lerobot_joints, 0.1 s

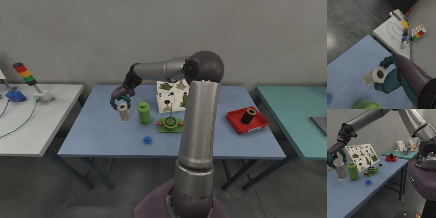R joints 34 40 42 86 12 47 -74, 591 62 183, 0 0 -100, 43 90 0, 44, tips 15 16 124, 24 76 126, 6 75 125, -10 42 56, -22 42 51. Torso joints 717. Base. Camera 14 116 742, 60 -32 -73, -47 -88 0
{"j1.pos": 33.6, "j2.pos": 39.9, "j3.pos": 42.0, "j4.pos": 86.4, "j5.pos": 11.6, "j6.pos": 46.6, "j7.pos": -74.0, "grip.pos": 46, "thumb_x.pos": 15.0, "thumb_y.pos": 15.8, "thumb_z.pos": 124.3, "index_x.pos": 24.1, "index_y.pos": 75.7, "index_z.pos": 125.6, "middle_x.pos": 6.5, "middle_y.pos": 74.6, "middle_z.pos": 125.1, "ring_x.pos": -9.9, "ring_y.pos": 42.4, "ring_z.pos": 55.9, "little_x.pos": -22.0, "little_y.pos": 42.4, "little_z.pos": 50.9, "t1.pos": 716.8, "forward.pos": 0.0, "left.pos": 0.0, "turn_left.pos": 0.0}

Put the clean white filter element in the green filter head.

{"j1.pos": 37.3, "j2.pos": 32.5, "j3.pos": 43.0, "j4.pos": 84.9, "j5.pos": 14.0, "j6.pos": 53.2, "j7.pos": -70.4, "grip.pos": 31, "thumb_x.pos": 16.2, "thumb_y.pos": 39.8, "thumb_z.pos": 119.3, "index_x.pos": 22.7, "index_y.pos": 63.2, "index_z.pos": 123.5, "middle_x.pos": 6.2, "middle_y.pos": 61.9, "middle_z.pos": 121.5, "ring_x.pos": -10.4, "ring_y.pos": 41.9, "ring_z.pos": 56.5, "little_x.pos": -21.4, "little_y.pos": 41.5, "little_z.pos": 51.5, "t1.pos": 716.8, "forward.pos": 0.0, "left.pos": 0.1, "turn_left.pos": 0.0}
